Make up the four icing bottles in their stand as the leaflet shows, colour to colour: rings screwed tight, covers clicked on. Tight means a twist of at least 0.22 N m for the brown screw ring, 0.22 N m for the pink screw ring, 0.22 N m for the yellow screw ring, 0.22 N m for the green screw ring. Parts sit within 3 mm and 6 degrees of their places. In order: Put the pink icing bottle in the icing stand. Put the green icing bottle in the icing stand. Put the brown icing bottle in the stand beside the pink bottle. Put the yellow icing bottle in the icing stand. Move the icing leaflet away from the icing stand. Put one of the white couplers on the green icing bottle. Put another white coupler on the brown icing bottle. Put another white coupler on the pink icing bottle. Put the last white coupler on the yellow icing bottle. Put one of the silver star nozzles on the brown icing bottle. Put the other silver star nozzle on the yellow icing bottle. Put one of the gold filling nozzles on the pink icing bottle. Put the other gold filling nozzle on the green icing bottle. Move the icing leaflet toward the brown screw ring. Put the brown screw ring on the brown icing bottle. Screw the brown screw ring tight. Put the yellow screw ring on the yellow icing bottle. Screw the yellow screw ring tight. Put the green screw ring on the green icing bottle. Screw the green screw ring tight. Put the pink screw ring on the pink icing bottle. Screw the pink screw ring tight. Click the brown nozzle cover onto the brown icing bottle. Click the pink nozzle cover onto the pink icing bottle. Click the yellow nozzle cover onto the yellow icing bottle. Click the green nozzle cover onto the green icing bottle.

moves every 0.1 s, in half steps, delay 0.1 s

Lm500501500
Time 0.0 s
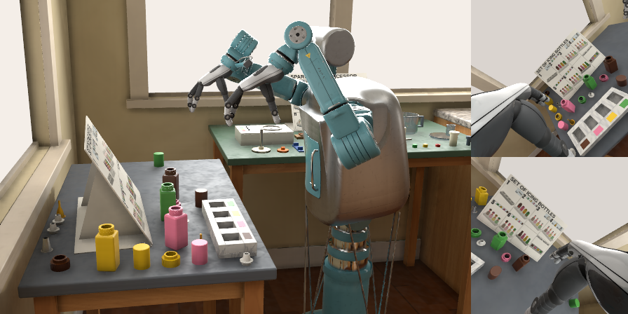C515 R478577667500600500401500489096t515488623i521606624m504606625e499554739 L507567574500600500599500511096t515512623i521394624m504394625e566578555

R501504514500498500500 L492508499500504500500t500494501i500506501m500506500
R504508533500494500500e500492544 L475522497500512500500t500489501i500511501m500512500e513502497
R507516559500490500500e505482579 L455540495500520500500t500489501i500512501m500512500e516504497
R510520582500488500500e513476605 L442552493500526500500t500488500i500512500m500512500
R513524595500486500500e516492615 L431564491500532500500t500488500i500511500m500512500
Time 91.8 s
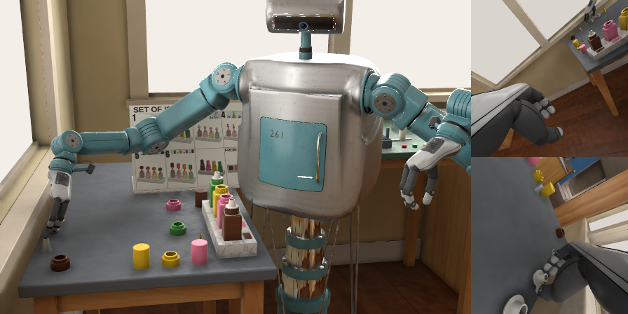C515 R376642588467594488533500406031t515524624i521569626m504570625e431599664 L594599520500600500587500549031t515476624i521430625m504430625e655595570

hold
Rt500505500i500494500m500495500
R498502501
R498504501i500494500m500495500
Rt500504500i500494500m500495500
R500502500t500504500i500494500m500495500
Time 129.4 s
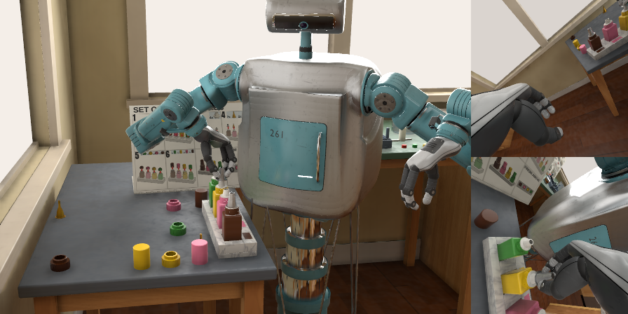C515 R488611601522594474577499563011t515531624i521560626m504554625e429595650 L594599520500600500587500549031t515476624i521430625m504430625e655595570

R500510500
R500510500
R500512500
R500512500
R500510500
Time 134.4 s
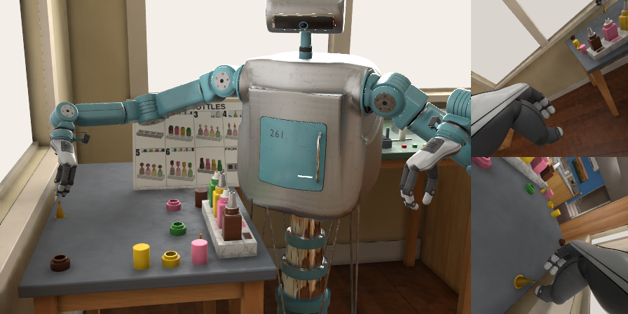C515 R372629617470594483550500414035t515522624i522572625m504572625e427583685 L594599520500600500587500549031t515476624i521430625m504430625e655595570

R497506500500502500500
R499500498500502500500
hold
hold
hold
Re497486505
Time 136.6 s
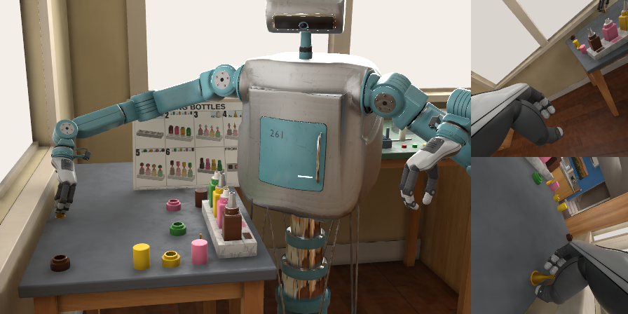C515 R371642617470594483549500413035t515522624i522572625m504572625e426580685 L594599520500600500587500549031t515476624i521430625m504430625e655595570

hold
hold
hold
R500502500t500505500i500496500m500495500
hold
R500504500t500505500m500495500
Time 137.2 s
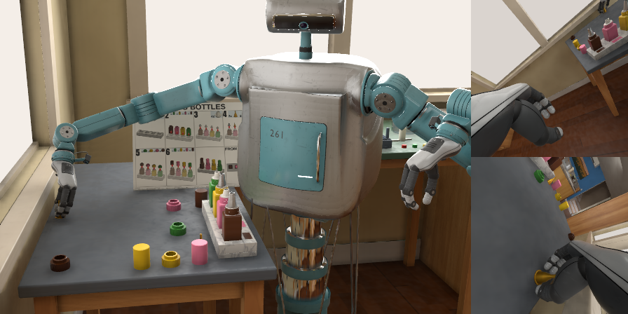C515 R371644617470594483549500413028t515525624i522569625m504568625e426581684 L594599521500600500587500549031t515476624i521430625m504430625e655595570

R500504500t500504500i500496500m500495500
R500504500t500504500m500495500
R500504500t500504500i500496500m500495500
Rt500504500i500496500m500495500
Rt500504500i500496500m500495500
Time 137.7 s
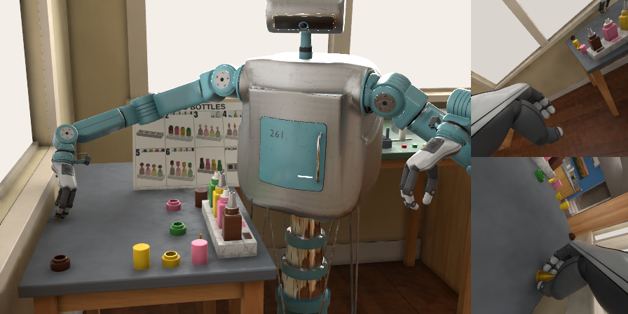C515 R371645617470594483549500413016t515531624i521564625m504560625e426581684 L594599520500600500587500549031t515476624i521430625m504430625e655595570

Rt500499500i500498500m500495500
Rt500499500i500501500m500495500
Rm500495500
Rt500504499i500498499m500500499
Rt501509498i499494499m500499499
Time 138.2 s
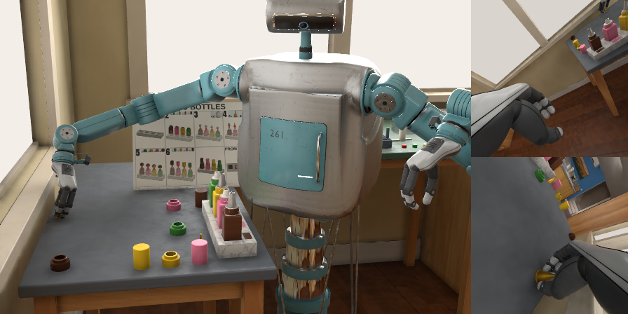C515 R371645617470594483549500413013t515531624i521564625m504554625e426581684 L594599521500600500587500549031t515476624i521430625m504430625e655595570

Rt501513496i499491498m500498498
Rt501511497
Rt501506499i500495499m501500500
Rt501507498i500493498
Rt501506498i500495498
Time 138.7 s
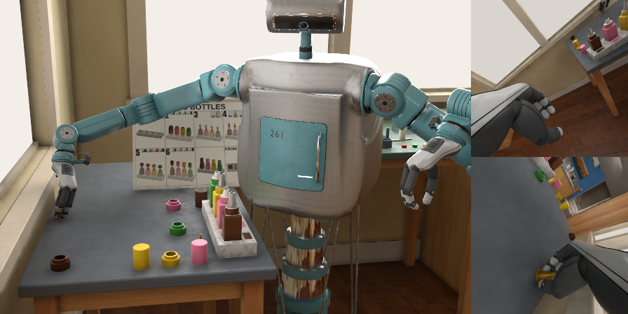C515 R371645617470594483549500413011t515533624i521563625m505554624e426581684 L594599521500600500587500549031t515476624i521430625m504430625e655595570

Rt500502499i500498499m499499499
Rt500499500i500501500m499500499
Rt500499500i500501500m499501500
Rt500499500i500502500m500503500
Rt500498500i500503500m500503500
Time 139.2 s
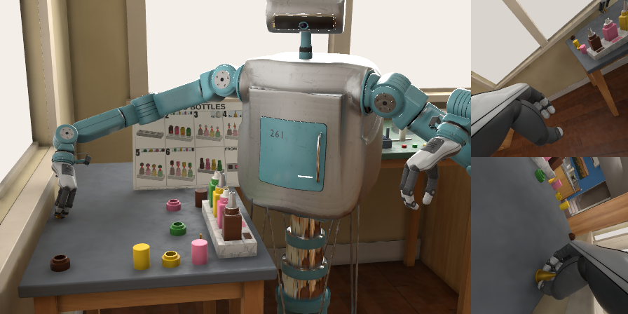C515 R371645617470594483549500413014t514531624i521564625m504555624e426581684 L594599521500600500587500549031t515476624i521430625m504430625e655595570

Rt500494500i500507500m500508500
Rt500493500i499509500m500512501
Rt501495500i499509500
Rm500506501
Ri500503501
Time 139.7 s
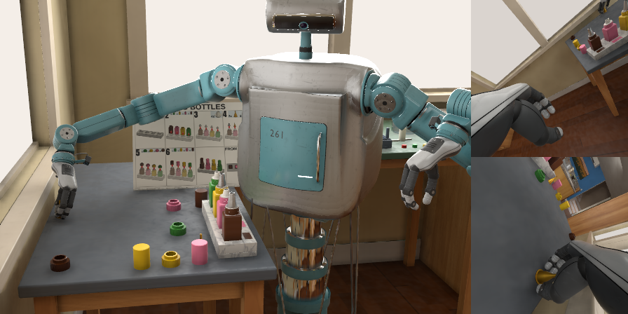C515 R371645617470594483549500413032t515525624i520574625m504568625e426581684 L594599521500600500587500549031t515476624i521430625m504430625e655595570

R501500502i501500500
Ri501498500
R503502500i501497500
R503500500
R503502503i500498500
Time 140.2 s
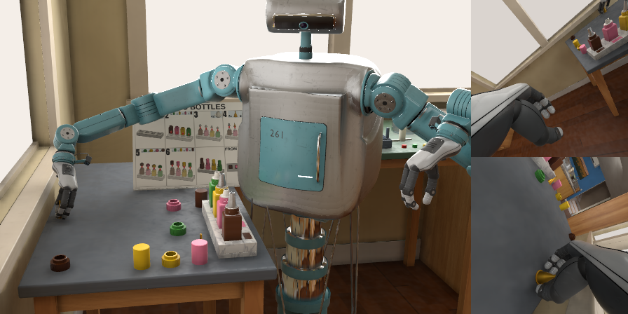C515 R371645618470594483549500413032t515524624i521573625m504569625e426581685 L594599520500600500587500549031t515476624i521430625m504430625e655595570

R503502503
Ri500498500
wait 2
Rt500504500i500495500m500495500
hold
Ri500495500m500495500
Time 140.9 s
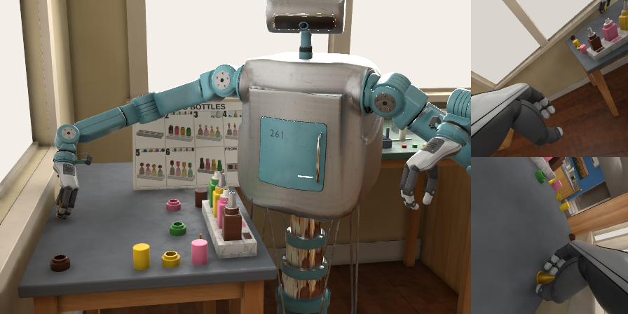C515 R372645618470594483549500413027t515526624i521570625m504566625e426581685 L594599520500600500587500549031t515476624i521430625m504430625e655595570

Rt500503500i500495500m500495500
Rt500503500i500494500m500495500
Rt500503500i500494500m500495500
Rt500503500i500494499m500495500
Rt500503500i500493499m500495500
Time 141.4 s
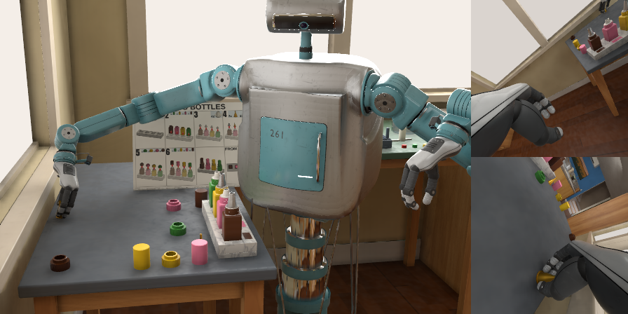C515 R372645618470594483549500413016t516530624i521563626m504559625e426581685 L594599520500600500587500549031t515476624i521430625m504430625e655595570

Rt499500500i500498500m501500500
Rt500505499i500496499m501500499
Rt501511497i500494498m501498498
Rt502514496i500492497m500496498
hold
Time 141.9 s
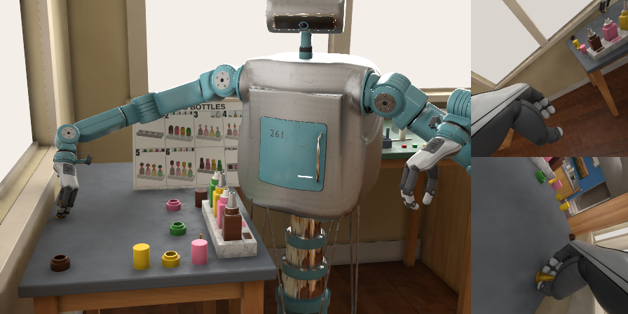C515 R372645618470594483549500413013t515531624i521561626m504557625e426581685 L594599520500600500587500549031t515476624i521430625m504430625e655595570

R500492500i500491497m500495498
R504474499500498500500
R516460495500492500500t501508498i499494498m500497499
R538456487500486500500
R562458481500480500500
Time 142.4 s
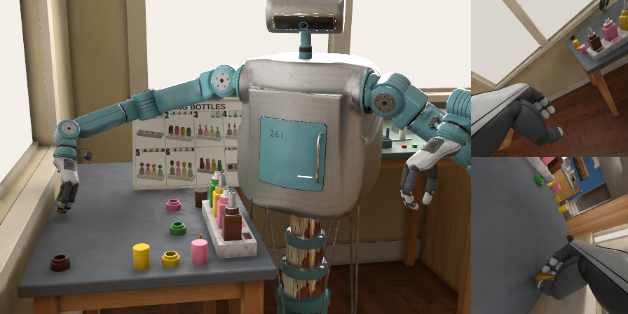C515 R374639617471594482553500415012t515531624i521560625m504557625e426575689 L594599521500600500587500549031t515476624i521430625m504430625e655595570

R582458475500474500500t501510497
R597460470500472500500t501511497i500492498m500497499e493420516
R603464468499470498500t502512497m500496499e490406500
R604470470500470497500t502513496i499491497e489420493
R602472474500470497500i499491497m501496498e499444493
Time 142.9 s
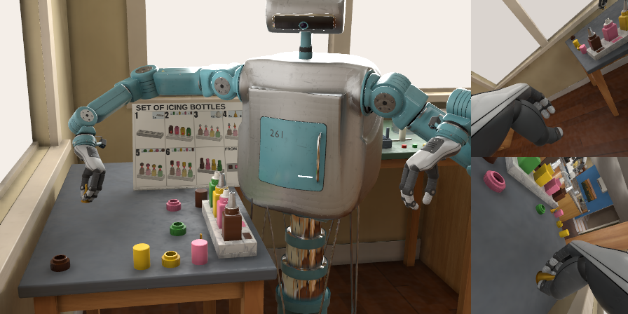C515 R399628609475594476572501430012t516532624i522561626m504557625e424554691 L594599521500600500587500549031t515476624i521430625m504430625e655594570

R602470474499470498500m501496498
R600470471499470498500
R599470469499470498500e495504491
R597472470500470500500t501510497i499492497e491486479
R597472468500470500500t501509498i500493498m500497499
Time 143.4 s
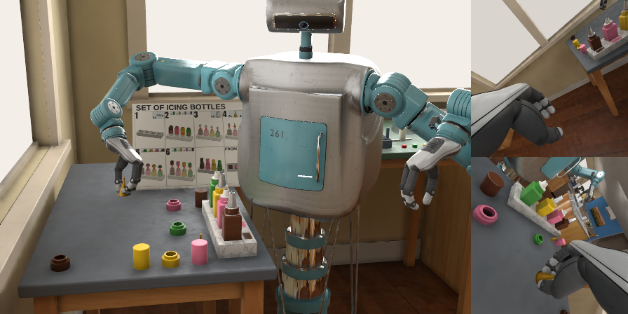C515 R426621602483594470588501453012t516532624i521560626m504556625e423549688 L594599521500600500587500549031t515476624i521430625m504430625e655595570

R600470468500470497500t501510497
R601470469500470497500t501512496i500492497m500496498
R600470471499470498500t501513496
R600472471499472498500
R601472469499472498500
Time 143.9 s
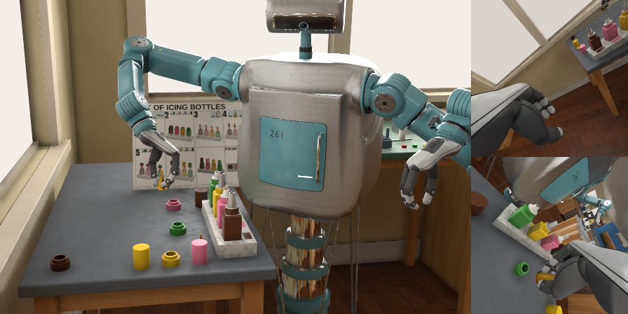C515 R454613593492594467598501479011t516532624i522560625m504556625e421534672 L594599520500600500587500549031t515476624i521430625m504430625e655595570

R600472468499470498500e506454415
R600472468499470498500e512458410
R594476470499472498500
R587484471499474498500e511490422
R571494473499480498500e509506431
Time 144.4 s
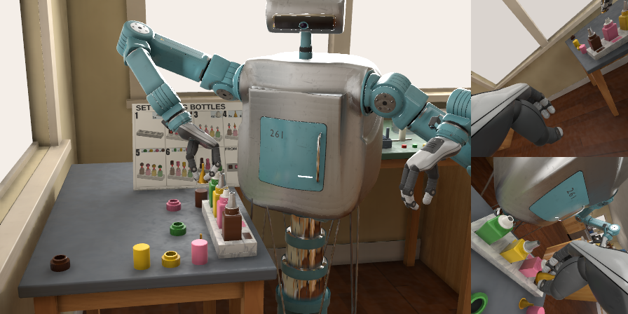C515 R481606585501594467600501505011t516532624i522560625m504556625e424525648 L594599520500600500587500549031t515476624i521430625m504430625e655595570

R552508481499484498500e504518445
R531516488499490498500e501518463
R513520494499494498500t501510497i499493498e500518477
R503516497t501508498i499494499m500497499e498512491
R499508498e497506500
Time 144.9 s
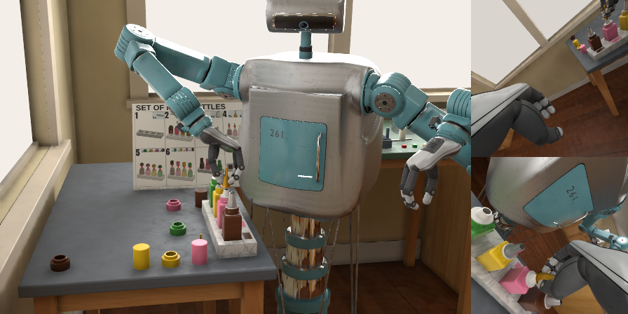C515 R491609582506594467599500517012t516532624i522560625m504556625e425529638 L594599521500600500587500549031t515476624i521430625m504430625e655595570

Ri499494498
hold
hold
R498500501
R500498503
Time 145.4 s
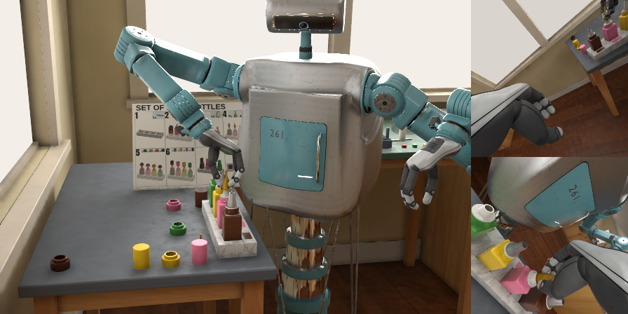C515 R491610582506594466599500517012t516531624i521560625m504556625e425529638 L594599520500600500587500549031t515476624i521430625m504430625e655595570

R500500503
R500506503
R498510501
R500512500
R500512500
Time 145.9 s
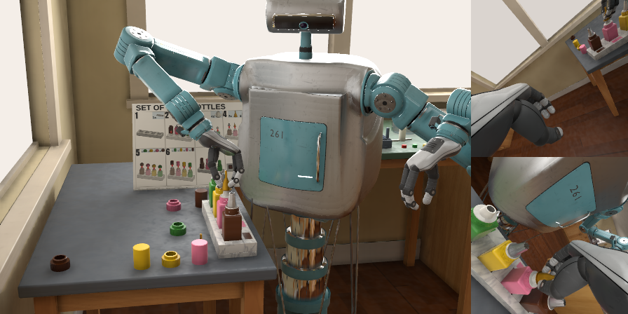C515 R491611582506594466599500517012t516531624i521560625m504556625e425530638 L594599520500600500587500549031t515476624i521430625m504430625e655595570

R500510500
R500510500
R500510500
R500508500
R500504500
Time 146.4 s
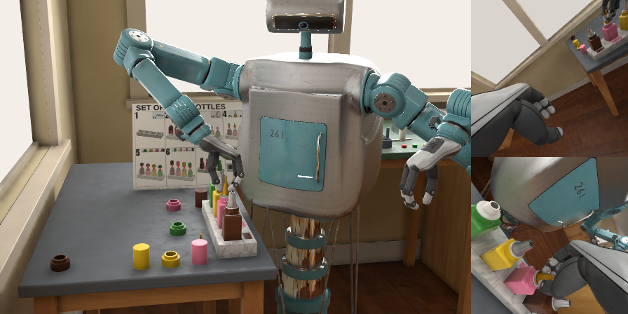C515 R491614582506594467599500517012t516531624i521560625m504556625e425531637 L594599521500600500587500549031t515476624i521430625m504430625e655595570

hold
Rt500509497
hold
Rt500504499i500497499m500498499 L488500502500502500500t500503500i500498500m500498500
R500500500500502500500t500500501i500499500m500499500 L468500502500508500500
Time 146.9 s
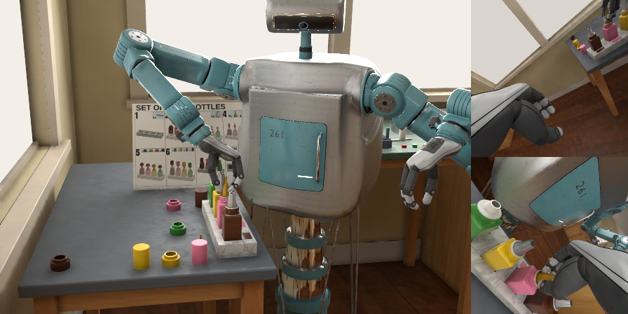C515 R491614582506594467599500517012t516531624i521561626m504556625e425531637 L593599521500600500587500549032t515476624i521430625m504429625e655594570

R500500500500504500500t500499500i500501500m500501500 L444500504500514500500
Rt500499500i500502500m500502500 L421500505500520500500
R500500500500502500500t500498500i500503500m500503500 L413500506500524500500
R500498500t500497500i500503500m500503500 L417502508500522503500
Rt500492500i500508500m500512500 L424502508500520503500e488440448
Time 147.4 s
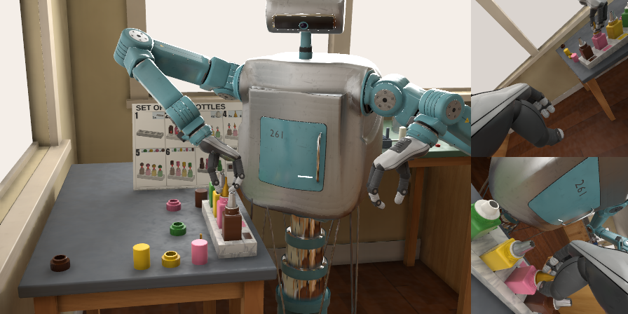C515 R491614582505594466599500514019t516528625i521564626m503559625e425530637 L573600522501600500594499533035t515479624i521428625m504428625e655581557

R501490502i500508500m500513500 L430500505500518503500e470472447
R500478500t500496500 L431500504500516503500e443526448
R500470500m501504500 L428500507500518503500e424550448
R500462500500502500500 L419500509501520502500
R500448500503506500500 L408500513500524500500
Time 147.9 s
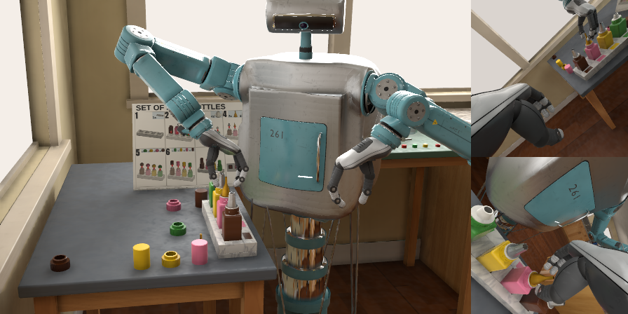C515 R491608582505594466599500514035t516522624i521572626m504572626e425528640 L554600524500600501599500516035t515479624i521428625m504428625e639585542

R495442497503514500500 L399504518498528501500
R485448494503524500500e504476533 L395508523498528501500
R471458490506532501500e500482538 L396510527500526500500e399514471
R454468488507538499500e501482540 L400512532500526500500
R436478482509546498500 L404516537500528503500
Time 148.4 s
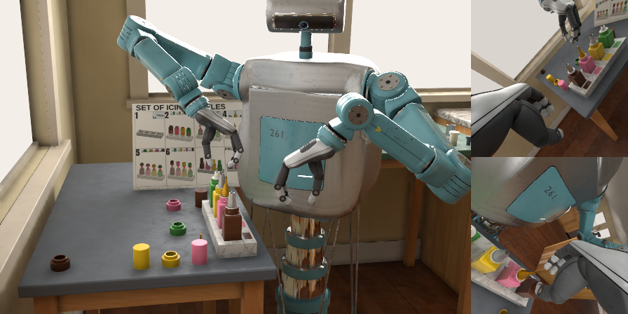C515 R483595580496596472599500486035t516522624i521572626m504572626e426521649 L524603532501600500599499488035t515479624i521428625m504428625e610591532

R421486476509554498500 L406520543500528503500
R411494472509558498500 L408522549498526501500
R405502472509562495500 L411524552498526501500
R402508471509564495500 L412526553501526502500
R401510470509564495500 L413526552501528502500
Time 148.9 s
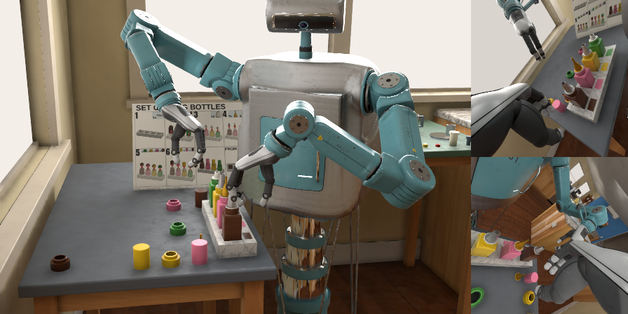C515 R458594573488598486576500435035t516522624i521572626m504572626e427517657 L499609545501600501593500463035t515479624i521428625m504428625e586593533

R401508470508564494500 L416530552498528501500
R400508468507564492500e507492489 L419536550498526501500
R400510468505564493500e505496483 L427542544501524502500
R400512468504562492500e504496476 L438548538501522502500
R401510470502562490500e501500473 L453552531500520503500
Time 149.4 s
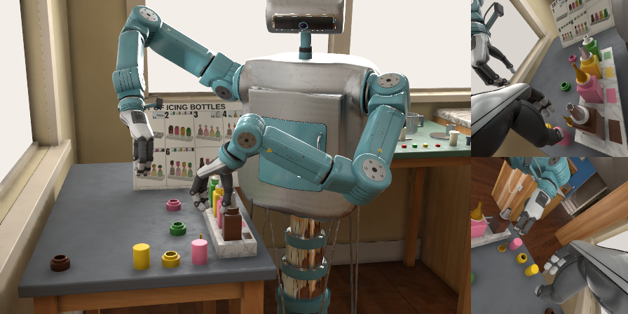C515 R433597566491600497531500405035t516522624i521572626m504572626e429516653 L481619556501600500583500444035t515479624i521428625m504428625e566594540

R402510471501562492500e499508473 L469556522498518501500
R409510473501558492500e497512471 L482552512500514500500
R420510475499552493500e496514473 L491540505500508500500
R435508480499542496500e495514478 L498524501501504502500
R453504487500530497500e496514483
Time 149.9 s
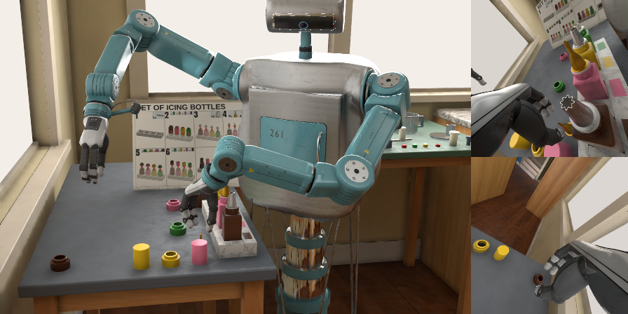C515 R411599560499600501481500402035t516522624i521572626m504572626e427519647 L476630560500600500576500435035t515479624i521428625m504428625e561597545

R471502490499520498500e498508488
hold
R497500500
hold
R500500500
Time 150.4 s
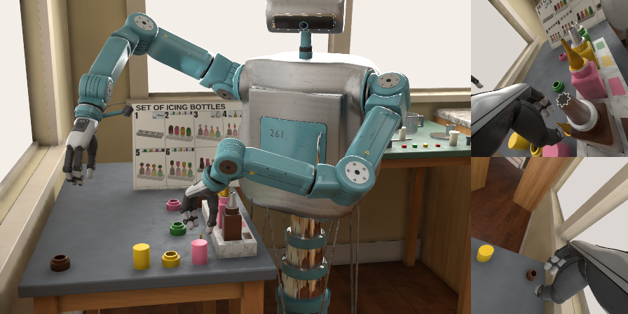C515 R407599559499600500473500404035t516522624i521572626m504572626e427521646 L476631560500600501576500435035t515479624i521428625m504428625e562597545

L499510498
L499528498497500500500
L497544500
L498550501
L500546500
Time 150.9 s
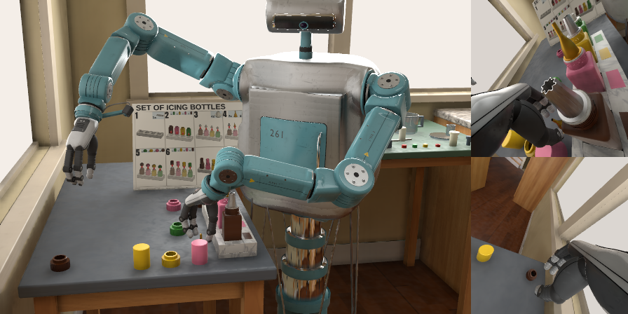C515 R407599558499600500473500404035t516522624i521572626m504572626e427521646 L476639559500600500576500435035t515479624i521428625m504428625e562599547

L500534500
L500518500
hold
L500502500
hold
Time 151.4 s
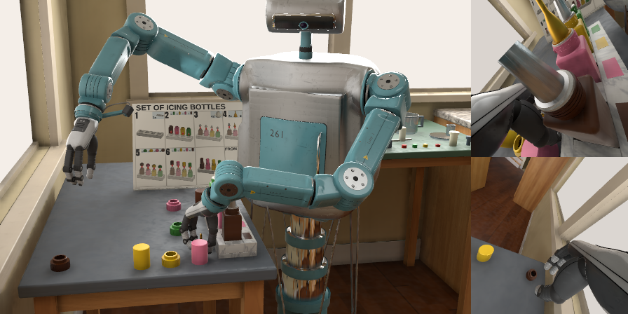C515 R407599558499600500473500404035t516522624i521572626m504572626e427520646 L476644559500600499576500435035t515479624i521428625m504428625e562601548

hold
Lt500494500i500504500m500505500
L500502500
Li500504500m500505500
L500502500t500496500i500504500m500505500
L499502498t500496500i500504500m500505500
L499504498t500496500i500504500m500505500
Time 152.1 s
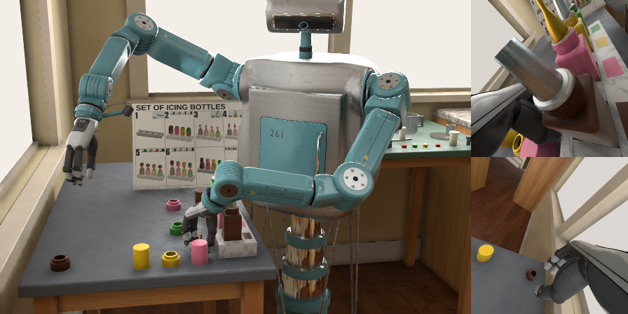C515 R407599558499600500473500404035t516522624i521572626m504572626e427521646 L476644559500600499576499435022t515472624i521434625m504435626e562601548

Lt500496500i500504500m500505500
Lt500496500i500504500m500505500
Lt500501500i500499500m500506500
Li500499500m500506500
Lt500497499i500503499m500501499
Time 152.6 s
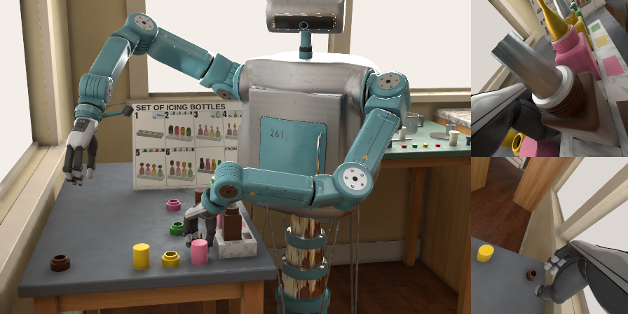C515 R407599558499600500473500404035t516522624i521572626m504572626e427521646 L476644559500600499576500435015t515470625i521437626m504443626e562601548

Lt501492498i500506499m500500499
hold
hold
L500480500500502500500
L500456503500504500500i499506498
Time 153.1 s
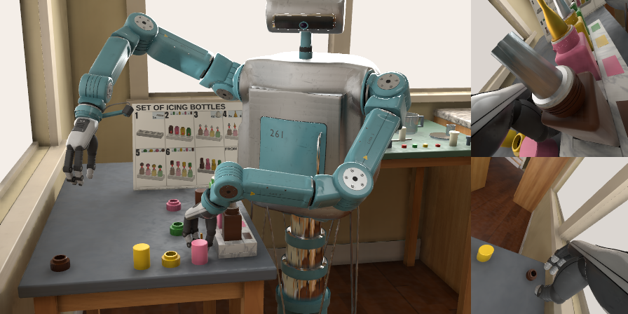C515 R407599558499600500473500404035t516522624i521572626m504572626e427521646 L476644559500600499576499435012t515467624i522438626m504444625e562601548

L498438510500508500500t501493498m500501499
L495428519500512500500
L489424534500516500500
L483422549500516500500e465456492
L478424562500518500500i500507498e462438487
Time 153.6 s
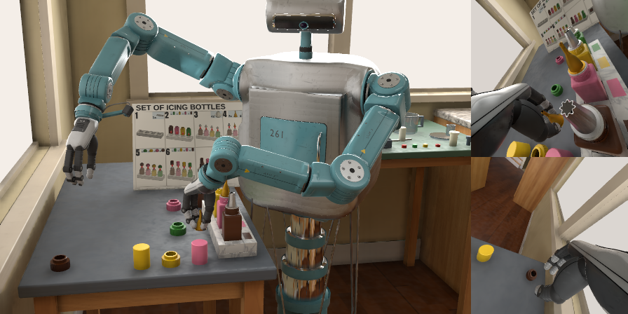C515 R407599558499600500473500404035t516522624i521572626m504572626e427521646 L474626565500600499569500428011t514467624i521438626m504445624e556593545

L477428570502518499500t502492498e459426487
L479434576502518499500e457422494
L483442578500518500500t502491498i499508498m500501500e462426500
L492450576501516502500t502490497i499509497e468434502
L501460574503514500500t502489497i499510497m500502499e475442505
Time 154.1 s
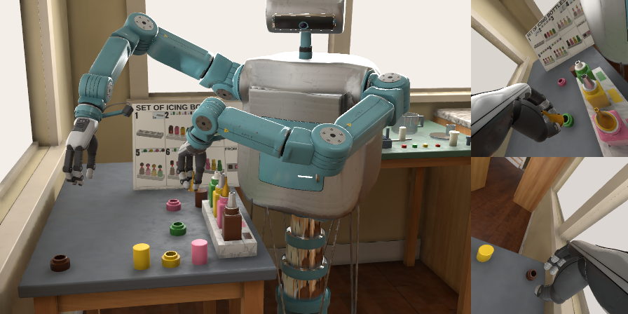C515 R407599558499600500473500404035t516522624i521572626m504572626e427521646 L469607587500600499555499416010t515466624i522437626m504445624e546573544

L512470572503514500500e484450503
L521476573500514500500t502488497e488450502
L533486576500514500500i499511497e492448499
L543494578502516499500i499511496e493456501
L549504576502516499500e495480504
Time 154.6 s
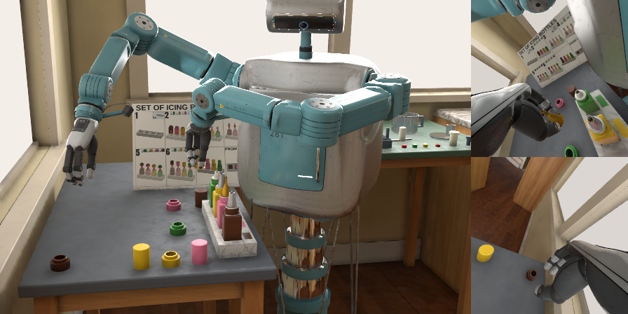C515 R407600558499600500473500404035t516522624i521572626m504572626e427521646 L474602605500600499544499410009t514466624i522437626m504446624e542559545

L547512570503516500500e495500507
L537520555503514500500
L526530535500510500500
L512528518
L504522505502502499500
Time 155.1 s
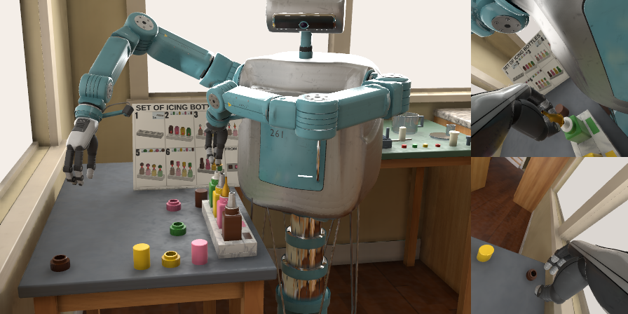C515 R407600558499600500473500404035t516522624i521572626m504572626e427520645 L484607620500600500533500406009t514466624i521438625m504446623e541561546

L500512500
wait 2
L500500500
hold
L496502498
L492504496t504489496m501500500
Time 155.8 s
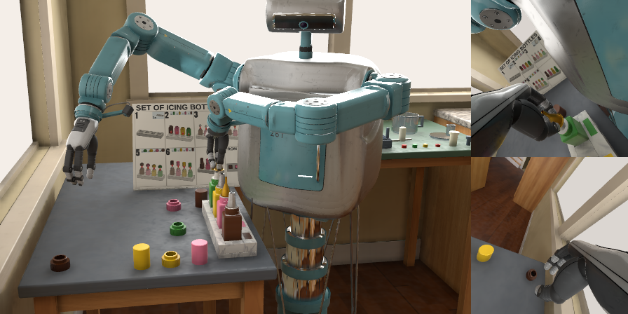C515 R407599558499600500473500404035t516522624i521572626m504572626e427520645 L484609620500600500533500406009t514466624i521438625m504446623e541562547

L493506495
L497508497
L500508500
L500510500
L500510500
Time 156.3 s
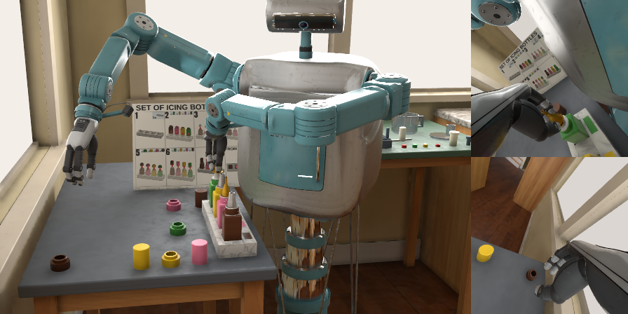C515 R407599558499600500473500404035t516522624i521572626m504572626e427520645 L483611619500600500533500406009t516466624i521438625m505446623e541564547

L499510498
L500508500
L500508500
L500510500
L500510500
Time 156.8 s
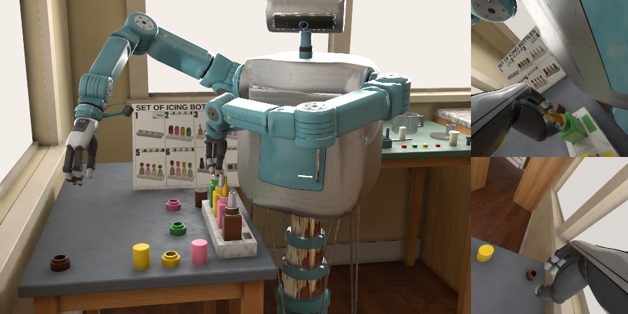C515 R407599558499600500473500404035t516522624i521572626m504572626e427520645 L483613619500600500533500406009t516466624i521438625m505446623e541565547

hold
hold
hold
Re492514506
Re483530517
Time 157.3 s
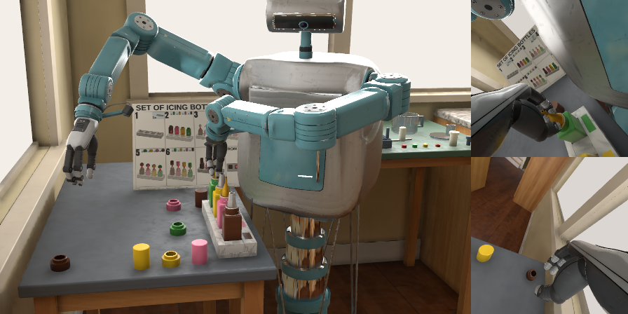C515 R407599558499600500473500404035t516522624i521572626m504572626e426521646 L483614619500600500533500406009t516466624i521438625m505446623e541566547

R500502500e476542522
Re478544523
Re481544521
Re481550518
Re484546513
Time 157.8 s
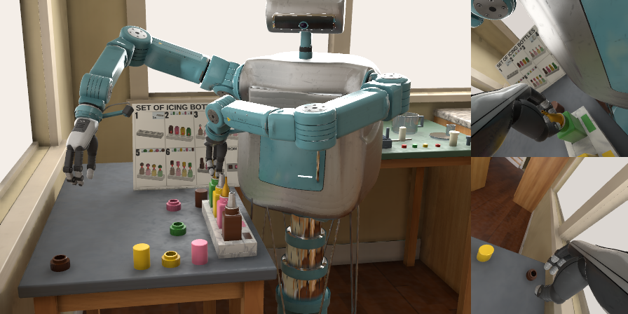C515 R407600558499600500473500404035t516522624i521572626m504572626e421533651 L483614619500600500533500406009t516466624i521438625m505446623e541566547

Re487544513
Re488548510
R500500500e489544506
R498500501e494528505
Re498510501
